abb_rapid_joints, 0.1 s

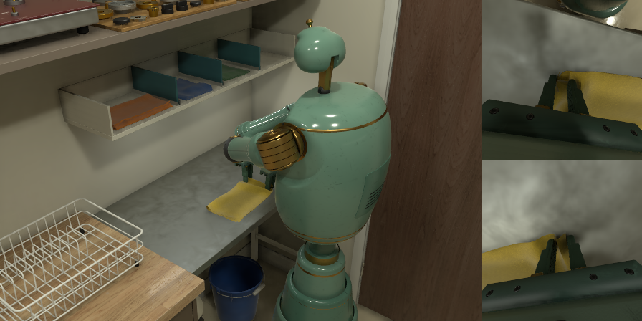R joints 66 31 -89 84 99 -89 -99, 451 -154 874, -8 5 -100, 0 -100 -5, 20. L joints 68 -19 -106 66 92 -93 121, 337 -153 874, 10 5 -99, 0 100 5, 20. Torso joints 418. Base. Camera -620 1249 1919, 54 -69 -48, -79 -62 -1
T_ROB_R: MoveAbsJ [66.1,31.2,-89.2,84.5,99.2,-89.3,-99.0], vmax, fine, tool0;
T_ROB_R: g_MoveTo 20.4;
T_ROB_L: MoveAbsJ [68.2,-19.5,-106.4,66.2,92.0,-92.6,121.0], vmax, fine, tool0;
T_ROB_L: g_MoveTo 19.8;
Set_torso [418.3];
Set_base [0.0,0.0,0.0];

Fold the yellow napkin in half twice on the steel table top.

T_ROB_R: MoveAbsJ [65.7,30.8,-88.9,84.1,99.2,-88.7,-100.0], vmax, fine, tool0;
T_ROB_R: g_MoveTo 14.3;
T_ROB_L: MoveAbsJ [68.2,-19.5,-106.9,65.9,92.3,-93.2,121.2], vmax, fine, tool0;
T_ROB_L: g_MoveTo 14.9;
